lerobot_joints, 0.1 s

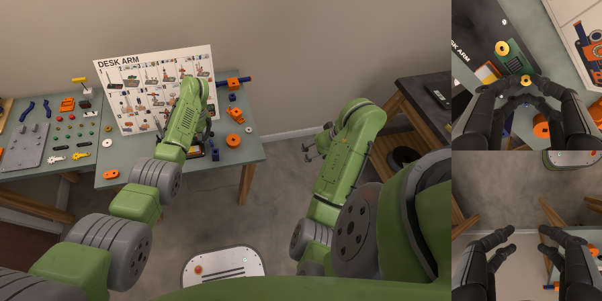R joints 35 -24 51 93 128 145 0, 393 -380 131, 18 -1 -98, 1 100 -1, 39, tips 19 -28 147, 18 28 147, -18 27 147, -18 -27 147. L joints -22 33 18 42 143 112 -50, 594 -6 42, 0 1 -100, 81 -58 0, 12, tips 21 12 145, 18 -16 146, -18 -5 145, -18 5 145. Torso joints 755. Base. Camera 101 -8 784, 48 -10 -87, -19 -98 0
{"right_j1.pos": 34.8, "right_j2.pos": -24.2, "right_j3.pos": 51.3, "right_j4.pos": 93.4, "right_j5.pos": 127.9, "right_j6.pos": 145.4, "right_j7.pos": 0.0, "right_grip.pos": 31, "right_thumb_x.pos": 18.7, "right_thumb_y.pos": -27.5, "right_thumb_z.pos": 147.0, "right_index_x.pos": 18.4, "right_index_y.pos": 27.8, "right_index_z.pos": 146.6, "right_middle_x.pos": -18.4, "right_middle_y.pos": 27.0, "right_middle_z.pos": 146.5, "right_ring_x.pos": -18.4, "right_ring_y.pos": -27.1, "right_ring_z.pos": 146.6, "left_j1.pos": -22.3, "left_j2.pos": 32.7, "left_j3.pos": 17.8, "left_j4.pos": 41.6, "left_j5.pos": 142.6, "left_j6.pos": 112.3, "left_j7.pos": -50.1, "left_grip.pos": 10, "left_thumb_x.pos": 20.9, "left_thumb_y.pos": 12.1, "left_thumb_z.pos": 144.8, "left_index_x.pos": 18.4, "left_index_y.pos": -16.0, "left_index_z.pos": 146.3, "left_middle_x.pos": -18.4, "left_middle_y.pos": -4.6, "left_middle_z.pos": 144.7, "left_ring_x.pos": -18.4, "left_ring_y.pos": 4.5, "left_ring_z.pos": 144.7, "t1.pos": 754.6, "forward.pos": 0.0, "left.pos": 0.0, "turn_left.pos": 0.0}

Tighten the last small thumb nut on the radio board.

{"right_j1.pos": 35.2, "right_j2.pos": -24.1, "right_j3.pos": 51.3, "right_j4.pos": 93.4, "right_j5.pos": 128.2, "right_j6.pos": 145.4, "right_j7.pos": -0.2, "right_grip.pos": 32, "right_thumb_x.pos": 18.7, "right_thumb_y.pos": -27.5, "right_thumb_z.pos": 147.2, "right_index_x.pos": 18.4, "right_index_y.pos": 28.1, "right_index_z.pos": 146.7, "right_middle_x.pos": -18.4, "right_middle_y.pos": 26.8, "right_middle_z.pos": 145.9, "right_ring_x.pos": -18.4, "right_ring_y.pos": -26.7, "right_ring_z.pos": 146.2, "left_j1.pos": -23.3, "left_j2.pos": 32.5, "left_j3.pos": 18.2, "left_j4.pos": 41.5, "left_j5.pos": 142.9, "left_j6.pos": 113.0, "left_j7.pos": -52.1, "left_grip.pos": 0, "left_thumb_x.pos": 18.3, "left_thumb_y.pos": -15.4, "left_thumb_z.pos": 128.2, "left_index_x.pos": 21.4, "left_index_y.pos": 27.8, "left_index_z.pos": 117.3, "left_middle_x.pos": -18.4, "left_middle_y.pos": 34.0, "left_middle_z.pos": 113.9, "left_ring_x.pos": -18.4, "left_ring_y.pos": -34.1, "left_ring_z.pos": 113.9, "t1.pos": 754.7, "forward.pos": 0.0, "left.pos": 0.0, "turn_left.pos": 0.0}
